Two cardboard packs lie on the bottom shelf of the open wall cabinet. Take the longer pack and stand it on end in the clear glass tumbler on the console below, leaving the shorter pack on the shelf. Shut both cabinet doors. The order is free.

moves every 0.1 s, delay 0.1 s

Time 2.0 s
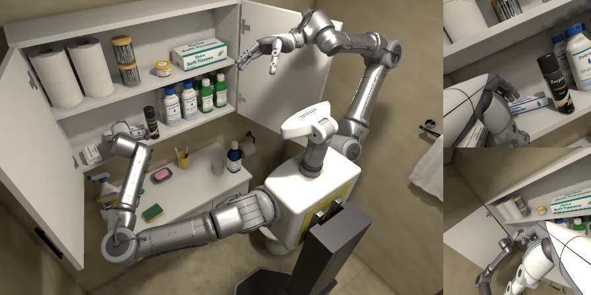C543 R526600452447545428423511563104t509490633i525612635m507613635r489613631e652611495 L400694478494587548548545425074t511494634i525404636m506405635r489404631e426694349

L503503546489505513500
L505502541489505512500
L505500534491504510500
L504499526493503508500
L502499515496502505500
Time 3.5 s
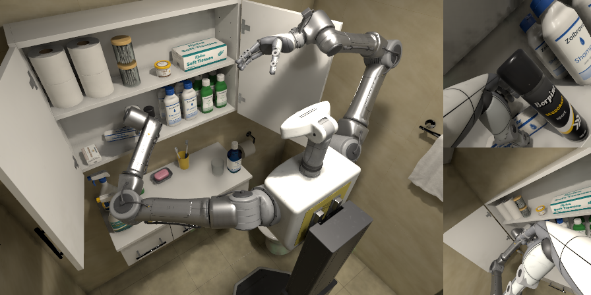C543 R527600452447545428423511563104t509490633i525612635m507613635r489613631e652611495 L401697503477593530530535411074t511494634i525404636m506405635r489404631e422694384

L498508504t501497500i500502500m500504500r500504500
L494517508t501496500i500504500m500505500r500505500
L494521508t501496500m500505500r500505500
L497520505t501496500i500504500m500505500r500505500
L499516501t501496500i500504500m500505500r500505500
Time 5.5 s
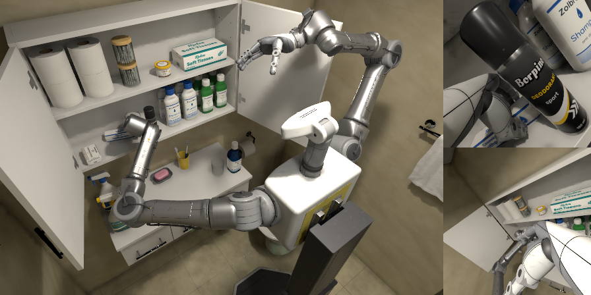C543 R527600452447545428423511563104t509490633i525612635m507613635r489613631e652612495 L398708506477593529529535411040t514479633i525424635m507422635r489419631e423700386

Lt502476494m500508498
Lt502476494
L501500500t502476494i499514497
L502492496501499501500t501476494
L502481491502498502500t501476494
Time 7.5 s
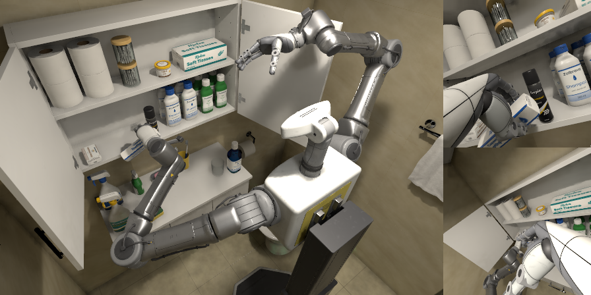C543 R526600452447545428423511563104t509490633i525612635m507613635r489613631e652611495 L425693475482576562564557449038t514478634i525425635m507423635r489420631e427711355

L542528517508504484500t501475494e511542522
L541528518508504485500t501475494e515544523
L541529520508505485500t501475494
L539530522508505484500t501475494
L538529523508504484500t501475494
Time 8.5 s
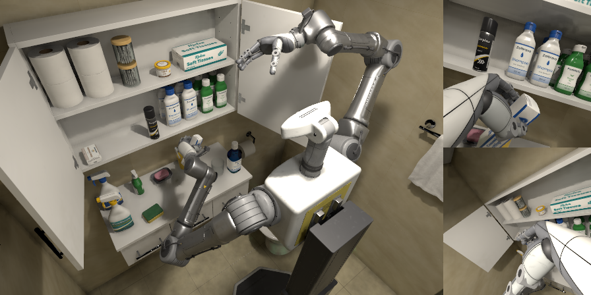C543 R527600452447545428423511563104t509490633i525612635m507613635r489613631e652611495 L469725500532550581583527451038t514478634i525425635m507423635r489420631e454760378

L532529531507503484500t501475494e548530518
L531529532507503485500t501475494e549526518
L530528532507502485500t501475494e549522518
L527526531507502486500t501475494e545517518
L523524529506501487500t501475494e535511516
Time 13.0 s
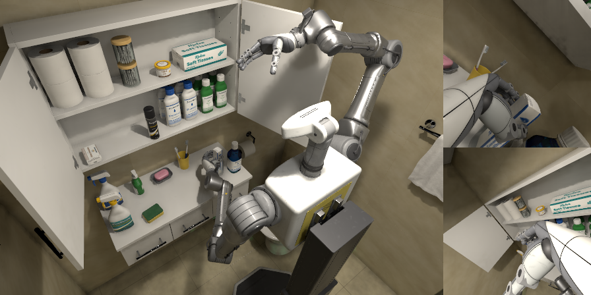C543 R527600452447545428423511563104t509490633i525612635m507613635r489613631e652612495 L492775529552522583585500447046t513482633i525420635m506419636r490416631e498781389

L481494480t498509500i500489500m500489500r499489500
L478492477t498510500i500489500m500489500r499489500
L479490478t499506500r500493500
L482490483r500498500e476493485
L490493491r500501500
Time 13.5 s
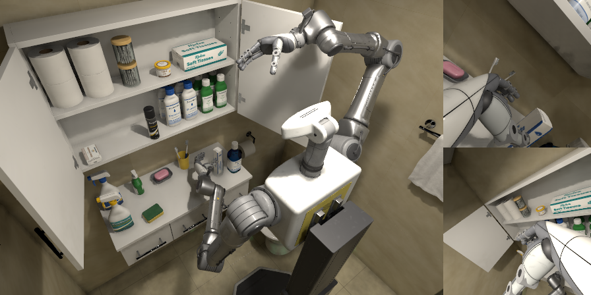C543 R527600452447545428423511563104t509490633i525612635m507613635r489613631e652612495 L481771519552522583585500447075t511495634i525404636m506404636r489401631e488780380

hold
hold
hold
hold
R508493494502501500500m500499500r500499500 L492498487502499501500
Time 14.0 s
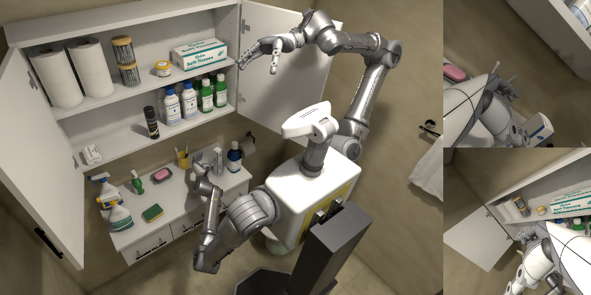C543 R527600452447545428423511563104t509490633i525612635m507613635r489613631e652612495 L480770518552522583585500447075t511495634i525404636m506403636r489402631e484778378

R516486491505503501500t501504501i500496501m500496500r500496500 L482497474504499503500
R523480488507504501500t501507501i500493501m500493500r500493500e509501495 L476496464506498504500
R528477488508504501500t502510500i500490500m500490500r500491500e508502497 L473495459507498503500
R531476491509504502500t502510500i500490499m500489500r500490500e507504500 L470496456507497503500
R533475495509504503500t500502500i500501500m500499500r500495500e508504499 L469496455508497504500
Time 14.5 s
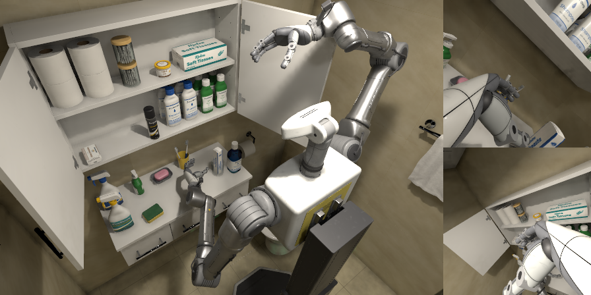C543 R538592448442551437427503569087t510499634i525602636m506603635r489604631e656612493 L468768502548517586586509450075t511495634i525404636m506403636r489402631e483778364

R534475502508503503500t500516501i500492501m500494500r500495500 L470496455508497504500
R535476506508502503500t500502500i500496500m500497500r500498500 L471495455507498504500
R535477510508502504500t500501499i500499499m500496500r500497500e509509503 L471495454507498504500
R533479514508501504500i500504499r500499500 L471494454507497504500
R532482519507500504500t500511500i500495501m500496500 L471494454507497504500
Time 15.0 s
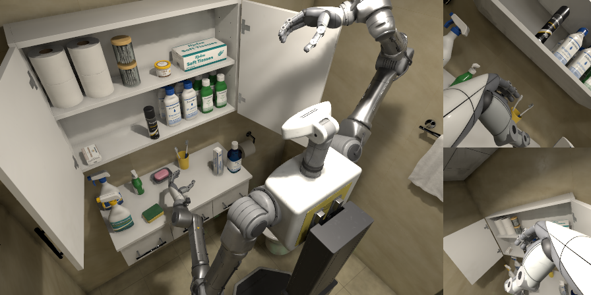C543 R556579452435556448432487572076t511506634i525598636m506597635r489598631e662615492 L451766477543509590587522456075t511495634i525404636m506403636r489402631e485775344

R532484522506499504500t500499500i500498500m500499500 L472494454507497504500
R533485522506499505500t500498500 L471494454507497504500
R533486521506500505500m500502500 L470493455507497504500e507494482
R535488520506500504500 L470492455507496504500e505494484
R535489519506500504500t500499500 L470493456507496503500e502493485
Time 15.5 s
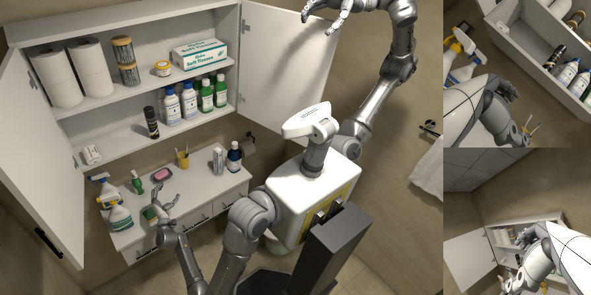C543 R573571464430556455433473569074t511506634i525597635m506596635r489597631e670623493 L435762453537502593587534465075t511495634i525403636m506403636r489402631e488770330

R536490519506500504500 L468493456507497503500e499492487
R536492518506500503500 L468492457506497504500
R537494518506501503500 L467492457506496504500
R537495518506501504500 L466492457507496504500
R537498519506501504500 L465491459507496504500
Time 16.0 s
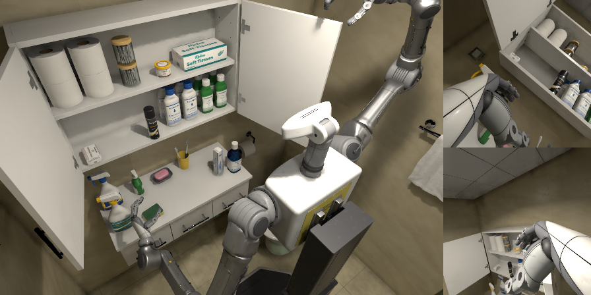C543 R593567475426555461436460566075t511505634i525597635m506597635r489597631e677631492 L417757429531494595586544475075t511495634i525403636m506403636r489402631e487765322

R535501522506501503500 L464490460506496504500
R530506525507501503500 L463489462506496503500
R524512528507501503500 L462489463506496503500e484495504
R515518530507502502500 L461489464506495504500
R506522531506502502500 L460488466506495504500
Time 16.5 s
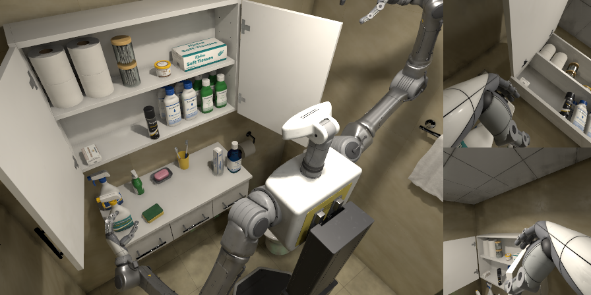C543 R608570490422555469440448561075t511505634i525597635m506597635r489597631e685641490 L396751409525485596584553486075t511495634i525403636m506403636r489402631e480761320

R497525530506501501500 L458487467506495503500
R490526527505501501500 L458486468505495503500
R484526525505501501500 L459483469506495505500
R480524523505501501500 L462477469507496506500
R477522521505501501500 L469469471507497508500
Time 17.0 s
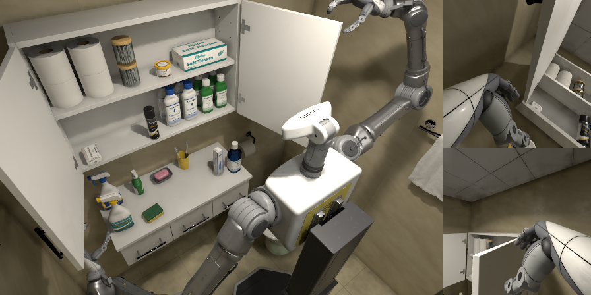C543 R603584506420556477442441556075t511505634i525597635m506597635r489597631e693650487 L374743391519477595579561499075t511495634i525403636m506403636r489402631e466755326

R477520519505501501500 L478462474507497510500
R478517515504501501500 L489458479507499511500
R480513511503501501500 L499458484507500511500
R484510508502501501500 L505465490506500509500
R487508506502501501500 L506474494504501507500
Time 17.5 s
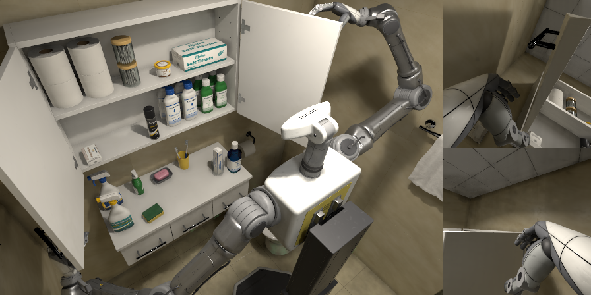C543 R590594516419556482444436552075t511505634i525597635m506597635r489597631e693652486 L366722380522469593566574509075t511495634i525403636m506403636r489402631e454747330

R494504503 L505484497
hold
L501499500501500500500
R502499499 L501499500
hold
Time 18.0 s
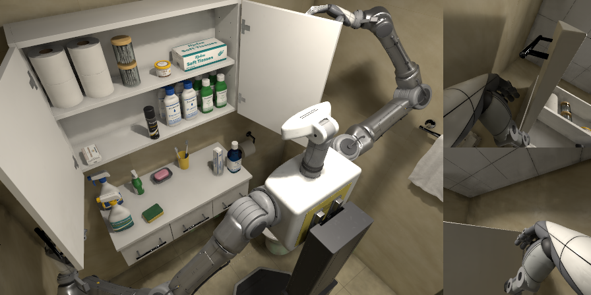C543 R587595517419556483444435552075t511505634i525597635m506597635r489597631e693652487 L367717379524468592563577511075t511495634i525403636m506403636r489402631e453745330

hold
R503499499 L503499499
hold
R504499498
hold
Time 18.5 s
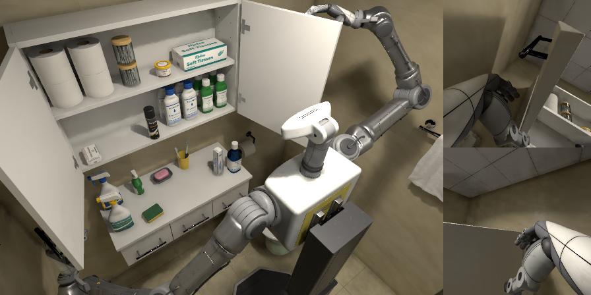C543 R587595517419556483444435552075t511505634i525597635m506597635r489597631e693652487 L367717379524468592563577511075t511495634i525403636m506403636r489402631e454745329

hold
hold
R496500491501500501500 L510499502500498501500
R491501483502501502500 L519499504499497502500
R489501479503502502500 L523500504499497502500e523514489
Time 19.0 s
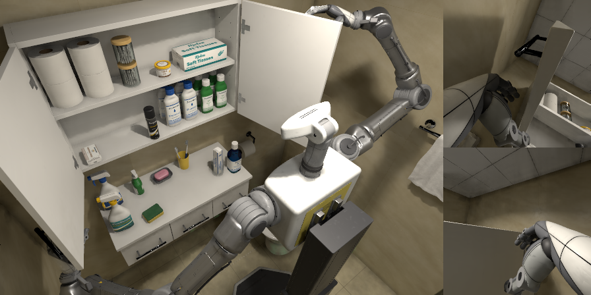C543 R586595515418555484445434552075t511505634i525597635m506597635r489597631e693652486 L370717380522468592562577512075t511495634i525403636m506403636r489402631e455746328

R488500478503502502500 L524499504499497502500
R484501477503503502500 L526499507499496502500
R478502475503503502500 L530499511499495503500
R472502473504503502500 L534500515498495504500i502502500
R467501471505504503500 L537500519498494504500i501501500
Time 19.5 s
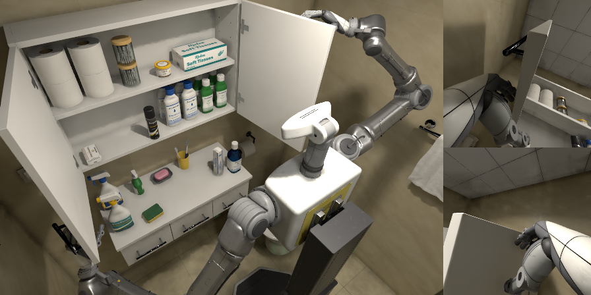C543 R576596503416553492450429551075t511505634i524597635m506597635r489597631e693651486 L384717384516472595558580514076t511495634i524403635m506403636r489402631e469754322

R462502471506504503500i501499500 L538500523498493504500
R459502473506504503500e477480519 L537500527498493504500
R455502476506504503500 L535500531497494504500
R454502478507504503500 L533500533497494504500
R451503484506504502500 L530500535497493504500i500501500e523520519
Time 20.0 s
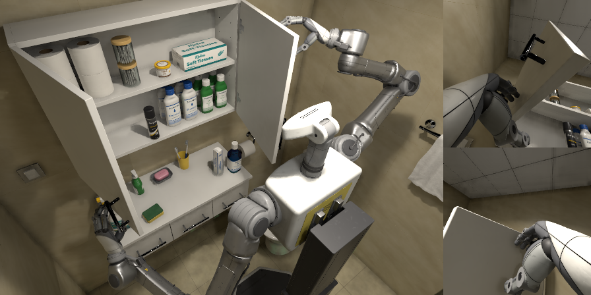C543 R553597490414550505458422546075t511505634i525596635m506597635r489597631e682642496 L403718399505477597550585517076t511495633i525403635m506403636r489402631e486765322

R451502489506504502500 L527499537497493504500e520520523
R450502493506505502500i500501500 L524500540497494504500e515517525
R450501497507505502500 L521500542497494504500
R450501502507505502500i499501500 L517499542497494503500
R451501506506505502500 L513499543496494503500
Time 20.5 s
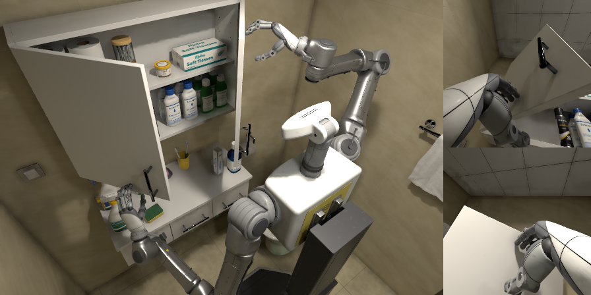C543 R525598486413546518464416540075t511505634i525597635m506597635r489597631e654628510 L415718422494483598542589518075t511495634i525404635m506403636r489402631e497775335

R453502509506505501500e448491511 L509499542496494503500
R456502512507505501500e453494508 L506500541497494503500
R461501515506505501500e459498507 L503500539497494503500
R466500517505505501500 L501499537497495503500
R470500517505505500500 L499499533497495502500
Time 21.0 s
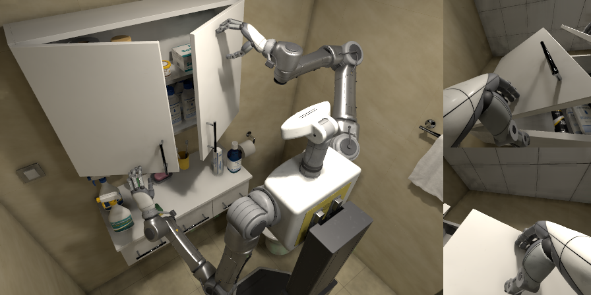C543 R501599493415543531468411533075t511505634i524597635m506597635r489597631e627623515 L418718444483488598535592517075t511495634i525404635m506403636r489402631e498781353

R473501517505504500500 L497499530497495502500
R477501517505504500500 L495499528497496502500
R480501517505504500500e481503503 L495499526497497502500
R482500515504503501500e484503502 L495499522497497502500
R485499514503502501500 L494499520498496501500
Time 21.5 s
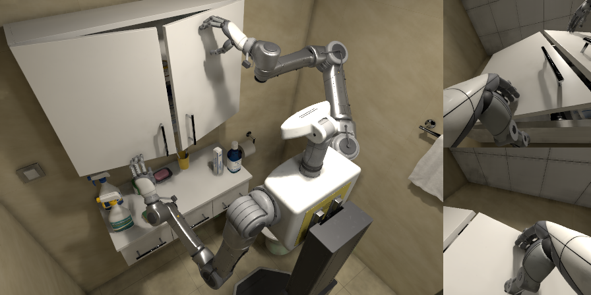C543 R487599503418540541469409527075t511505634i524597635m506597635r489597631e613624517 L415719461476493597530594515075t511495634i525404635m506403636r489402631e495782367

R488500513503502500500 L494499517498497501500
R490500512503502500500 L494498516498497501500
R492500510503502500500 L495498513
R494499509502502500500 L496499511499498501500
R495499507502502500500 L497498508
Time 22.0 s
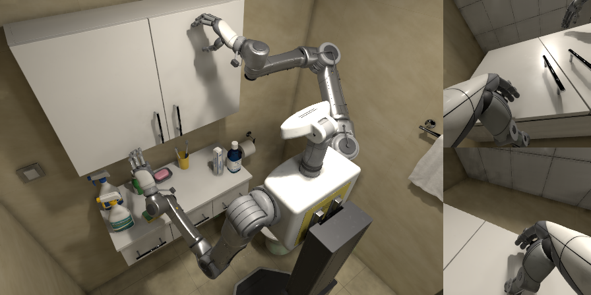C543 R480600511420538546470408523075t511505634i524597635m506597635r489597631e607626518 L410719470471495596528595513076t511495633i525404635m506403636r489402631e492781376

R496499506 L497499506499499500500
L499499503499499500500
hold
hold
hold
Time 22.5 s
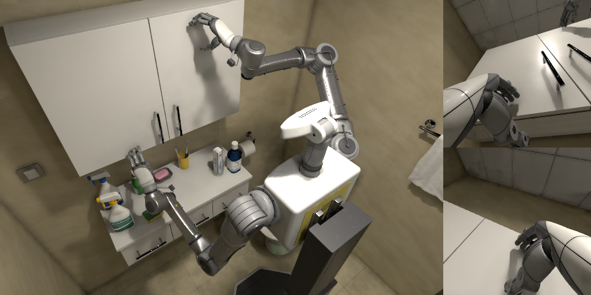C543 R478600513421537548470407523075t511505634i524597635m506597635r489597631e605627519 L409719472469496595527595513076t511495633i525404635m506403636r489402631e491781379

hold
R508500491e504496498 L507500490
R514502481e507494497 L514501480
R520502472e508493496 L520501473
R523502468e508493495 L522502470
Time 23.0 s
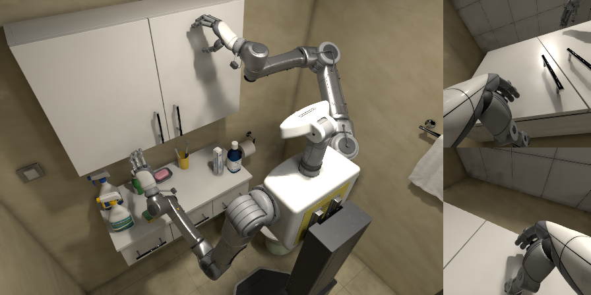C543 R481601508420537548470407523075t511505634i524597635m506597635r489597631e607625518 L412720467469496595527595512075t511495634i525404635m506403636r489402631e493782375

R522502470e507493495 L521502471
R519502473e506493495 L519502474
R514503479e504493495 L515502479
R511502484 L511502484
R507501491 L506501491
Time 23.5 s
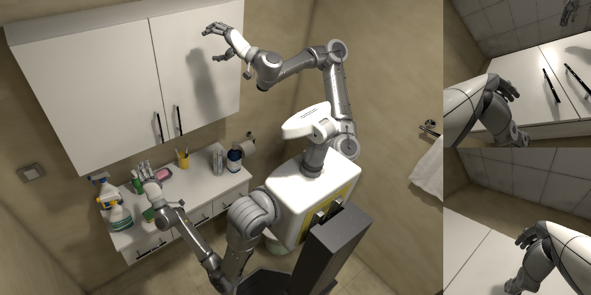C543 R491602493420537548471407522075t511505634i524597635m506597635r489597631e611621515 L422721453469496595527595512075t511495633i525404635m506403636r489402631e504784362

hold
hold
hold
hold
hold
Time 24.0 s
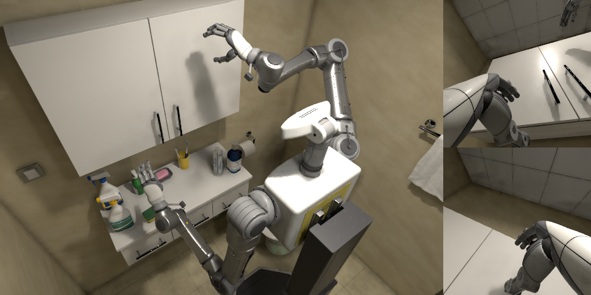C543 R491602492421537548470407523075t511505634i524597635m506597635r489597631e611620514 L423721452469496595527595513075t511495634i525404635m506403636r489402631e505784360

hold
hold
hold
hold
hold
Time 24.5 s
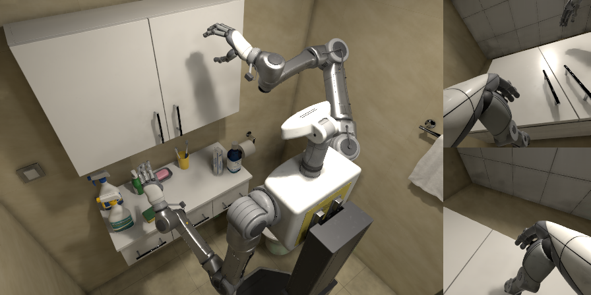C543 R492602492421537548470407523075t511505634i524597635m506597635r489597631e611620514 L423721452469496595527595513075t511495634i525404635m506403636r489402631e505784360

hold
L502499499
hold
hold
hold
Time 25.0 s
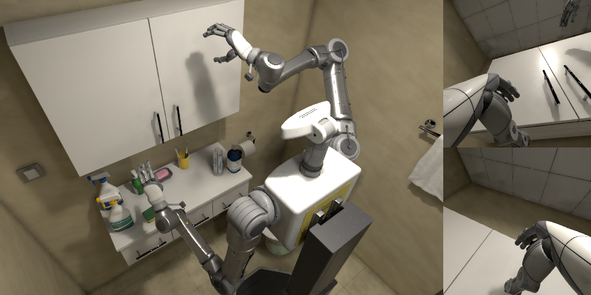C543 R492602492421537548470407523075t511505634i524597635m506597635r489597631e611620514 L423721451469496595527595513075t511495634i525404635m506403636r489402631e505784360

done
